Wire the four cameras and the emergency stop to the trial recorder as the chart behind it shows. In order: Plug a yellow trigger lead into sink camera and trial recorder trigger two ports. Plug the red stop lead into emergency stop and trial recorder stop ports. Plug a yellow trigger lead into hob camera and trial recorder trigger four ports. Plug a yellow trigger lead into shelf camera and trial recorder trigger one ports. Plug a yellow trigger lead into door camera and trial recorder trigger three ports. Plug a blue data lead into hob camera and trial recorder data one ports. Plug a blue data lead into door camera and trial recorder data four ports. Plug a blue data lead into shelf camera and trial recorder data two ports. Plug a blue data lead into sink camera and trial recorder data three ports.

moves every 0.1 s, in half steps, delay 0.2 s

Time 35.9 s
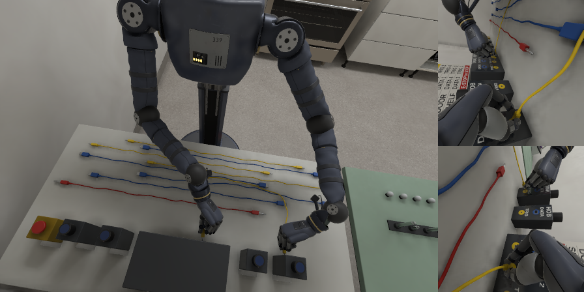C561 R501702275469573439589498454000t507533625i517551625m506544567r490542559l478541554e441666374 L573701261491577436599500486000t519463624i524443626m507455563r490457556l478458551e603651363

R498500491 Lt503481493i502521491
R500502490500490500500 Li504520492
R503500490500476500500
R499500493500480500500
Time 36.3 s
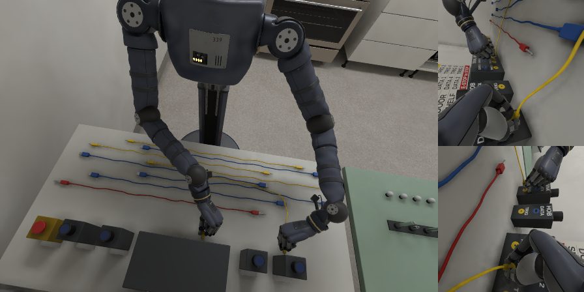C561 R501702273471573438590498456000t508532626i517551625m506544567r490542559l478541554e441665372 L572701262491577437599500486000t517463624i516443626m507455563r490457556l478458551e603651363

Rt503516496i501492497 Lt501486495i499517493
Rt502517496i501490497m500501499r500500499l501500499 Lt501492498i496511496
Rt502518495i502489496m500501498r500500498l501500498 Lt501491497
Rt502520494i502488496m500501497 Lt501488496i500513495
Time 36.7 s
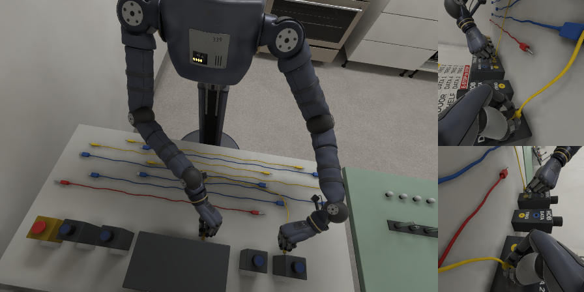C561 R502702273476573436593498464001t509532626i517551625m506544566r490542559l478541554e437663370 L572701262491577436599500486000t518463624i518443626m507455563r490457556l478458551e603651363

Ri502487495r500501498l500501498 Lt501486495
Ri501485494 Lt501485494i502515494
Rm500500499 Lt502483493i503516493
Rr500500499 Lt501482493i503518493
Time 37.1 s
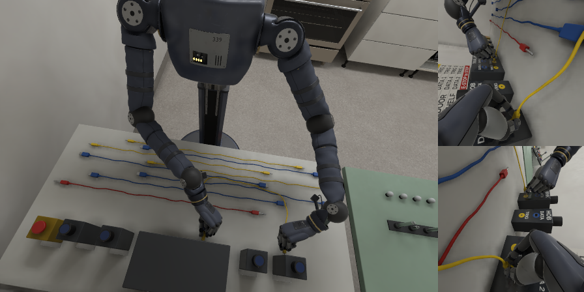C561 R501702273476573436593498464000t508535625i517553626m506545564r490543557l478542551e437663370 L572701262491577436599500486000t518463624i516443626m507455563r490457556l478458551e603651363

Rt503518495i503484494 Lt502481492i504519492
R499500496500496500500 Li504520492
R496500495503484500500
R495500494507474499500 Lt500488496i496516494
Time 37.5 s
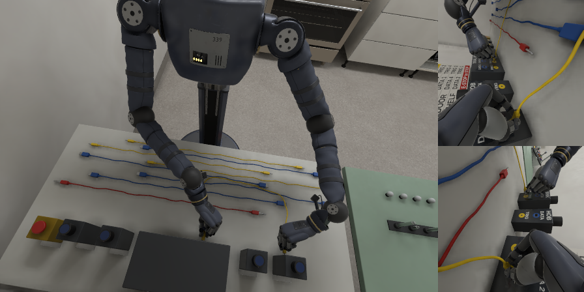C561 R501702273477573436594499465000t508534625i517553626m506545563r490543556l478542551e437663370 L573701262491577436599500486000t518462624i522443626m507455563r490457556l478458551e603651363

R493500491507470499500 Lt502486495i492519491
R493500488507472499500 Lt506493498i492511495
Li499510496
R502502493502494499500 Lt507485495
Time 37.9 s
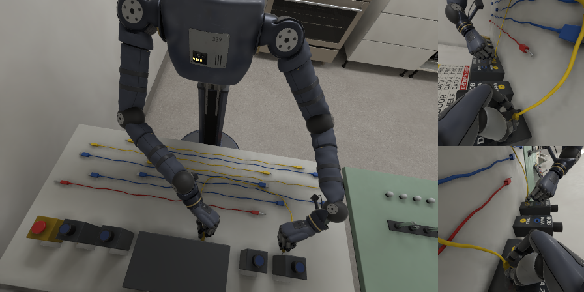C561 R500702272488575435598500481000t507534625i518552626m506545563r490543556l478542551e430658365 L572701262491577437599500486000t513464624i517444625m507455563r490457556l478458551e603651363

Lt504483494i502511496
R502502493 Lt502482493i502514495
Lt499491497i501508497
Li501509497
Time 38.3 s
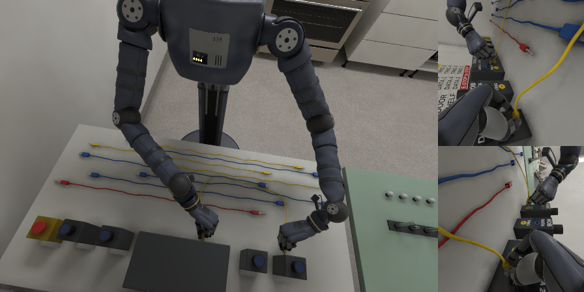C561 R501702272491576436599500485000t508533625i518552626m506545563r490543556l478542551e428655362 L572701262491577436599500486000t520463624i516443625m507455563r490457556l478458551e603651363

Lt498493498
Rt502514496i501489496
R502502496t500505499i500496499
Rt500499500i500501500
